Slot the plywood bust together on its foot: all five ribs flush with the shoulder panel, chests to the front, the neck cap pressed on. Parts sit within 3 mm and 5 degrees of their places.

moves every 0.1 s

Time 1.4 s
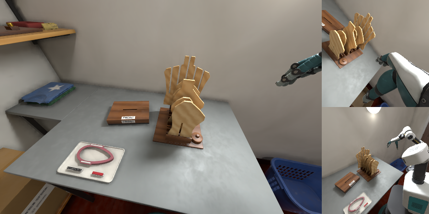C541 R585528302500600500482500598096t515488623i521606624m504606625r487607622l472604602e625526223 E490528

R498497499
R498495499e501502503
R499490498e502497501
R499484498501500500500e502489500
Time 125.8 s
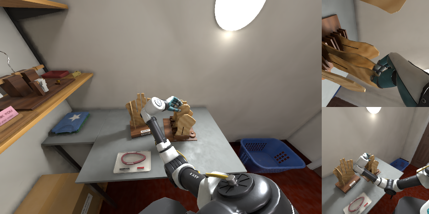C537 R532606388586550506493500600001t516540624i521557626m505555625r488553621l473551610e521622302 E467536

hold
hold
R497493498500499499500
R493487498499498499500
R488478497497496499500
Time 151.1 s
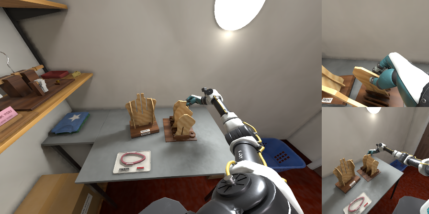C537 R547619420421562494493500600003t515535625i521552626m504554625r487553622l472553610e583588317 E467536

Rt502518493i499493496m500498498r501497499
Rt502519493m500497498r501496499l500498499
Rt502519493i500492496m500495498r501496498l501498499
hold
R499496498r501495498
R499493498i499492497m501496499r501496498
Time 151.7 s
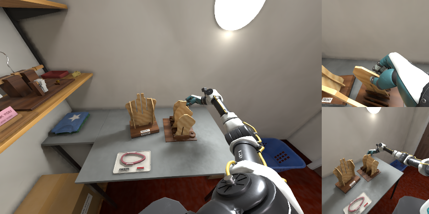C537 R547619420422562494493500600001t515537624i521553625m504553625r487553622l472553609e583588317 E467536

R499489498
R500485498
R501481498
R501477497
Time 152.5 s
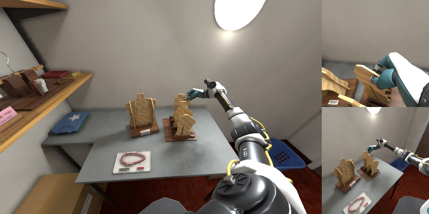C537 R548604420422562494493500600001t516538624i521554626m504553625r488551621l473551609e587582316 E467536

R498486499
hold
hold
hold
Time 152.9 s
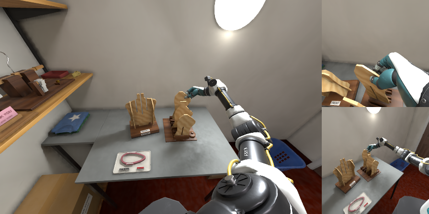C537 R547601420422562494493501600001t516538624i521554626m504553625r488551621l473551609e587581317 E467536

hold
R499494497499501498500
R498489497498502497500
R496482497498504495500
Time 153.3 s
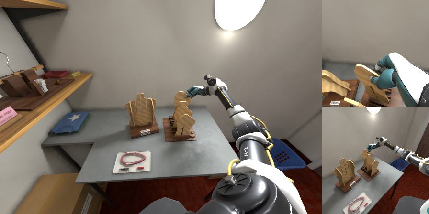C537 R547600420423563494494502600001t516538624i521554626m504553625r488551621l473551609e587580317 E467536

R494478498497505494500
R491476498496507493500
R488475499497507494500
R486476500498508495500
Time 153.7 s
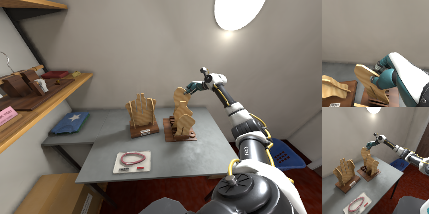C537 R544591420428570498504507600001t516538624i521554626m504553625r488551621l473551609e586580318 E467536

R485477501499509495500
R484477501500509496500
R485477501501509496500
R485478501501509497500
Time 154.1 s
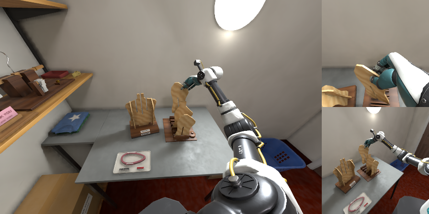C537 R539584421433574505515507599001t516538624i521554626m504553625r488551621l473551609e580583321 E467536

R484479501501510497500t500517494i499489496r500499500
R483480500502510497500
R482481498503510498500
R483482497503510498500
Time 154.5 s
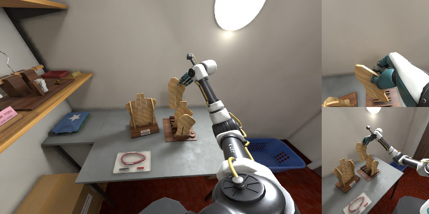C537 R532575422438576518531503595001t516538624i521554626m504553625r487552622l473551609e570587325 E467536

R484481496503510498500r501497499
R483481495503510499500
R483482494503511499500
R484483493504511499500
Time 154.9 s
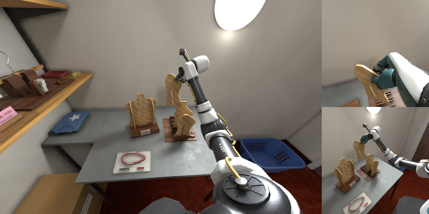C537 R527569422442576528543499590001t516538624i521554626m504553625r488551622l473551609e558590329 E467536

R484483491504510499500
R486483490503510500500
R486484489503511501500
R486485488503511501500
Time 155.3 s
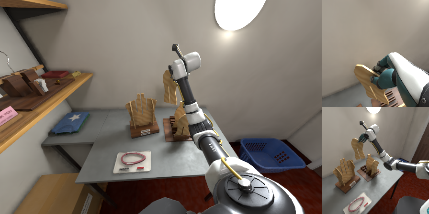C537 R521562419449575542559495581001t516538624i521554626m504553625r488551622l473551609e545592330 E467536

R485486488503511501500
R484485487504511501500
R484485487504510502500
R485484487503510502500
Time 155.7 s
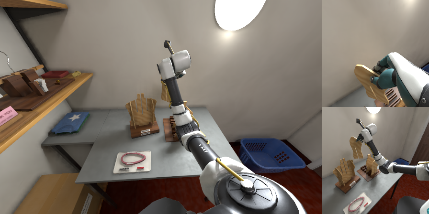C537 R515557415454571553570492571001t516538624i521554626m504553625r488551622l473551609e531593330 E467536

R486483487503511502500
R486483486503511501500
R487484485504511501500
R487484484504511502500
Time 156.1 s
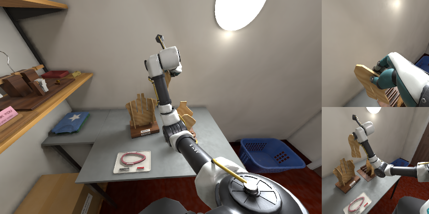C537 R510551411461568562580491560001t516538624i521554626m504553625r488551622l473551609e516592328 E467536

R486484484504510502500
R485483483504510501500
R484482483504511501500
R484483483503511501500
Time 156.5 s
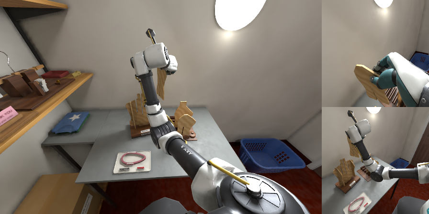C537 R504544404471563572589490545001t516538624i521554626m504553625r488551622l473551609e503589324 E467536

R485483482504512500500
R485483482504512500500
R484482482504512500500
R484482483504511500500
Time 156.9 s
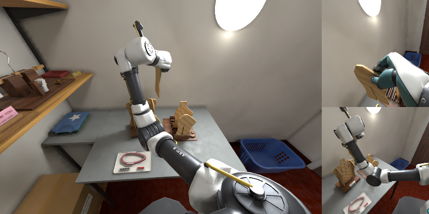C537 R499538397484559579595488528001t516538624i521554626m504553625r488551622l473551609e491584319 E467536

R485484484504509500500
R488488487503507501500
R491491491502505501500
R495494494
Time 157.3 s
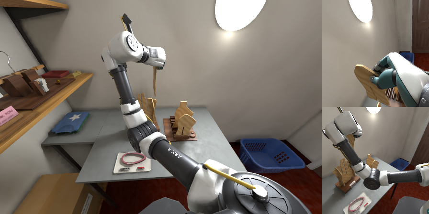C537 R494533393493556583598488517001t516538624i521554626m504553625r488551622l473551609e485581316 E467536

hold
R500498498
hold
hold
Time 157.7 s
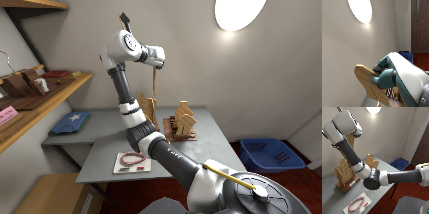C537 R494532392493556583598488516001t516538624i521554626m504553625r488551622l473551609e485580316 E467536

hold
hold
R500499499
hold
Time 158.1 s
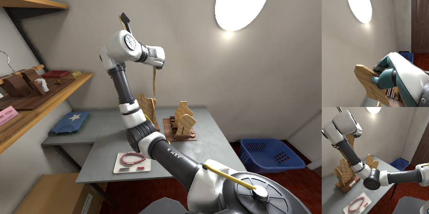C537 R494532393493556583598488516001t516538624i521554626m504553625r488551622l473551609e485581316 E467536

hold
hold
B500500501
B500500511
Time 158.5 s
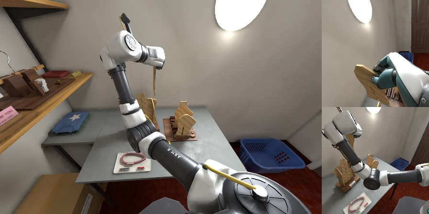C537 R494533393493556583598488516001t516538624i521554626m504553625r488551622l473551609e485581316 E467536

B500500528
B500500544
B500500552
Rt499517494r500498499 B500500550
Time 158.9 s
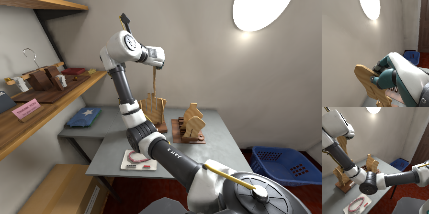C537 R494533393493556583598488517001t516538624i521554626m504553625r488551622l473551609e485581316 E467536

B500500538
B500500519
hold
hold
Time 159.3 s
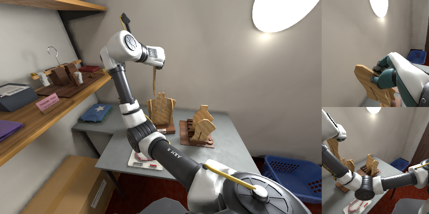C537 R494533393493556583598488516001t515538624i521554626m504553625r488551622l473551609e485581316 E467536

hold
hold
hold
R499500498
